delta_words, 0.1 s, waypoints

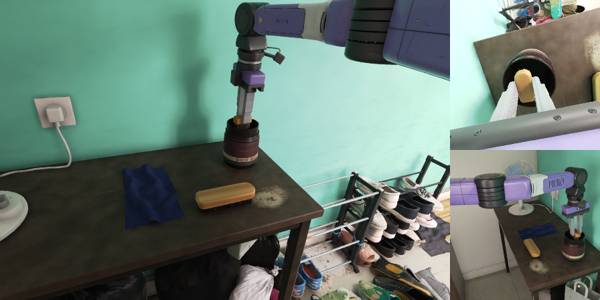R 67 290 745, -2 100 9, 36 10 -93, 27. Camera 443, 2 48 88, 100 -4 0

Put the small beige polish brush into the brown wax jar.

R left 1 down 68 tipnear 1 close 10
